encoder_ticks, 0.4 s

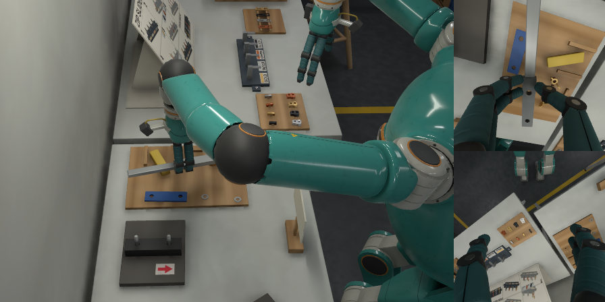R joints 126 50 -50 113 116 -111 10, 368 -53 242, 0 0 -100, 0 100 0, 126, tips 0 -75 146, 12 74 147, -12 74 147. L joints 133 73 -105 93 -70 78 -4, 556 252 86, 0 0 -100, 69 -73 0, 16, tips 0 17 144, 12 -17 146, -12 -16 146. Torso joints 363. Camera 79 996 971, 32 -65 -69, -88 -47 3
3484,2616,1475,3339,3369,787,2159,126,0,-75,146,12,74,147,-12,74,147,3564,2877,859,3110,1253,2933,2007,16,0,17,144,12,-17,146,-12,-16,146,363

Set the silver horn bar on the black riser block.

3485,2616,1476,3339,3370,787,2160,126,0,-75,146,12,74,147,-12,74,147,3604,2895,833,3122,1272,2941,2168,1,0,-3,134,12,1,138,-12,2,139,363
